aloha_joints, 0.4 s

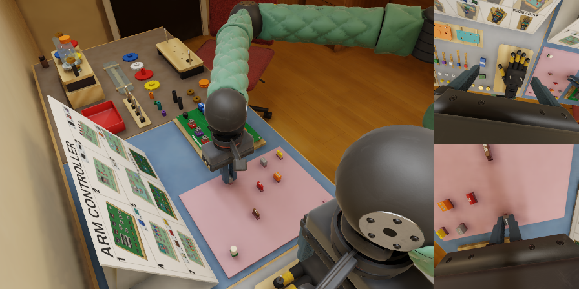R joints 89 49 -85 108 90 -94 -34, 755 -225 23, 0 0 -100, 100 3 0, 11. L joints 104 37 -83 93 -78 104 -122, 805 148 233, 0 0 -100, 0 -100 0, 110. Torso joints 455. Camera 975 213 628, -29 -65 -71, -89 46 -6
[1.823, 0.645, -1.454, 1.621, -1.358, 1.821, -2.127, 1.00, 1.559, 0.860, -1.477, 1.878, 1.578, -1.648, -0.588, 0.10, 0.455]

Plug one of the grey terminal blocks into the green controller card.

[1.824, 0.645, -1.454, 1.622, -1.358, 1.821, -2.127, 1.00, 1.577, 0.868, -1.460, 1.885, 1.599, -1.673, -0.588, 0.05, 0.455]
